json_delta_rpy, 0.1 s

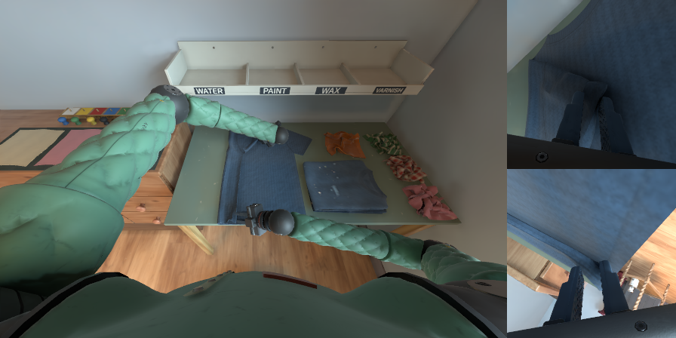R 414 58 788, 32 75 -58, -76 -16 -63, 20. L 909 -33 791, 63 47 -62, -29 -60 -75, 19. Base. Head 0 52. Camera 138 -3 1481, 61 0 -79, 0 -100 0

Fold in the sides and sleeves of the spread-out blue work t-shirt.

{"right": {"position": {"x": 0.0, "y": -1.7, "z": -0.2}}, "left": {"position": {"x": 0.0, "y": -2.4, "z": 0.2}}}
